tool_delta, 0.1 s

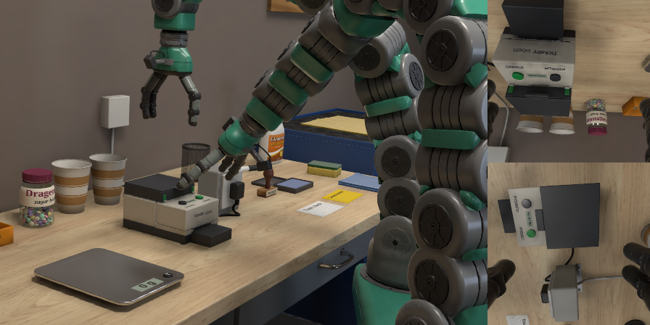R -143 237 1511, 0 100 0, -84 0 54, 99, tips 0 -59 146, 12 57 147, -12 58 147. L -52 334 1369, -54 77 35, -54 0 -84, 126, tips 0 75 146, 12 -74 147, -12 -74 147. Camera 488, 1 21 98, 100 -7 0

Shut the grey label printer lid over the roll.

done
